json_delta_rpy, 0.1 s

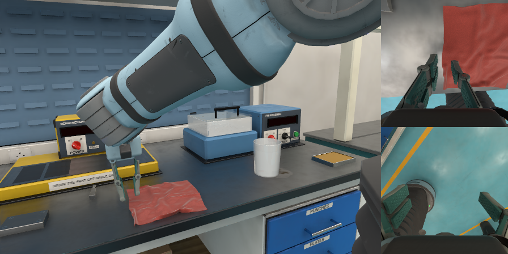R 521 -387 180, 0 0 -100, 0 -100 0, 120. L 313 612 51, 2 -2 -100, 67 -74 3, 26. Camera -171 233 339, 90 37 -21, 37 -93 -4

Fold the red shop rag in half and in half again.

{"left": {"position": {"x": 0.3, "y": -0.1, "z": -6.6}}}
